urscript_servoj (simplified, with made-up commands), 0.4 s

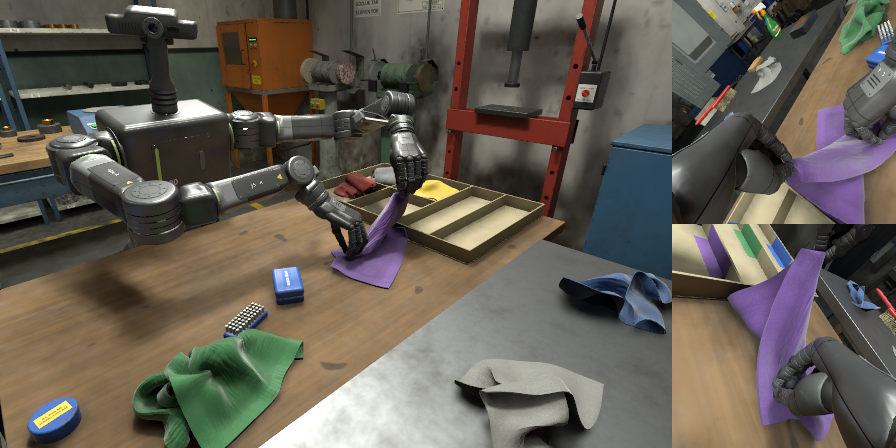R joints 92 -2 -87 84 49 -67 56, 518 190 818, 5 4 -100, 82 57 7, 1, tips 15 43 124, 21 54 126, 5 63 122, -13 56 122, -28 54 110. L joints 93 65 -64 91 99 -65 -16, 577 316 948, 12 -9 -99, -76 64 -15, 0, tips 15 -45 122, 17 -60 127, 3 -53 125, -12 -49 122, -28 -51 109. Torso joints 171. Base. Camera 1093 -429 1272, -64 65 -42, 72 70 -2
right: servoj([1.6120, -0.0348, -1.5149, 1.4610, 0.8502, -1.1709, 0.9836])
right: rq_move(253)
right: set_thumb([0.015, 0.043, 0.124])
right: set_index([0.021, 0.054, 0.126])
right: set_middle([0.005, 0.063, 0.122])
right: set_ring([-0.013, 0.056, 0.122])
right: set_little([-0.028, 0.054, 0.110])
left: servoj([1.6268, 1.1362, -1.1250, 1.5926, 1.7210, -1.1342, -0.2751])
left: rq_move(255)
left: set_thumb([0.015, -0.045, 0.122])
left: set_index([0.017, -0.060, 0.127])
left: set_middle([0.003, -0.053, 0.125])
left: set_ring([-0.012, -0.049, 0.122])
left: set_little([-0.028, -0.051, 0.109])
set_torso([0.171])
set_base([0.000, 0.000, 0.0000])

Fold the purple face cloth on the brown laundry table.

right: servoj([1.6171, -0.0271, -1.5087, 1.4707, 0.8654, -1.1832, 0.9798])
right: rq_move(255)
right: set_thumb([0.017, 0.059, 0.120])
right: set_index([0.020, 0.042, 0.122])
right: set_middle([0.005, 0.062, 0.125])
right: set_ring([-0.012, 0.050, 0.121])
right: set_little([-0.027, 0.053, 0.109])
left: servoj([1.6271, 1.1424, -1.1228, 1.6000, 1.7226, -1.1358, -0.2722])
left: set_thumb([0.019, -0.070, 0.110])
left: set_index([0.019, -0.038, 0.118])
left: set_middle([0.004, -0.046, 0.121])
set_base([0.000, 0.000, -0.0002])
